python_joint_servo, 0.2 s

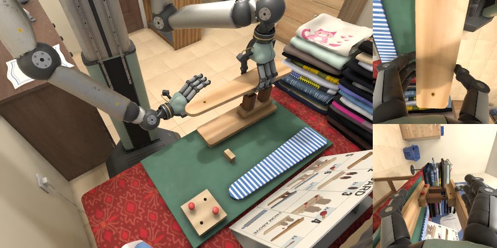R joints 29 -4 -110 41 14 46 40, 275 271 121, -18 98 -5, -1 5 100, 119, tips 0 -69 145, 23 67 147, 0 67 147, -23 67 147. L joints -1 -6 36 113 -7 -110 -23, 375 419 210, 0 -4 -100, -99 -13 1, 75, tips 0 48 145, 23 -43 147, 0 -44 147, -23 -45 146. Torso joints 940. Camera 868 -22 730, -61 22 -76, 41 91 -6
right.servo_j([0.510, -0.065, -1.925, 0.724, 0.253, 0.809, 0.701])
right.gripper.move(0.119)
right.move_thumb(0.000, -0.069, 0.145)
right.move_index(0.023, 0.067, 0.147)
right.move_middle(0.000, 0.067, 0.147)
right.move_ring(-0.023, 0.067, 0.147)
left.servo_j([-0.014, -0.098, 0.636, 1.970, -0.118, -1.925, -0.401])
left.gripper.move(0.075)
left.move_thumb(0.000, 0.048, 0.145)
left.move_index(0.023, -0.043, 0.147)
left.move_middle(0.000, -0.044, 0.147)
left.move_ring(-0.023, -0.045, 0.146)
torso.move(0.940)

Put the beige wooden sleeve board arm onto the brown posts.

right.move_index(0.023, 0.067, 0.146)
right.move_middle(0.000, 0.067, 0.146)
right.move_ring(-0.023, 0.067, 0.146)
left.servo_j([-0.016, -0.100, 0.638, 1.966, -0.118, -1.918, -0.404])
left.gripper.move(0.060)
left.move_thumb(0.000, 0.024, 0.142)
left.move_index(0.023, -0.029, 0.146)
left.move_middle(0.000, -0.029, 0.146)
left.move_ring(-0.023, -0.032, 0.146)
